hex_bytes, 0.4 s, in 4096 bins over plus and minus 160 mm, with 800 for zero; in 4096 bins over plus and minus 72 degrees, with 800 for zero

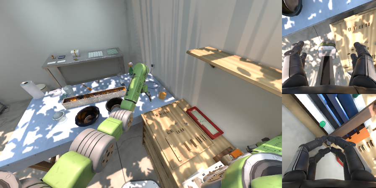R 707 686 169, 0 100 0, -97 0 24, 0, tips 19 -12 146, 18 3 145, -18 9 146, -18 -3 144. L 0 541 519, 0 100 0, 100 0 6, 126, tips 18 74 147, 18 -74 147, -18 -74 147, -18 74 147. Base. Camera 834, 0 69 73, 100 0 0

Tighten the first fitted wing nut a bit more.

8067FD80280080492DFFF800800800800800800800800800800800800800800800800800800000800800800800800800800800800800800800800800800
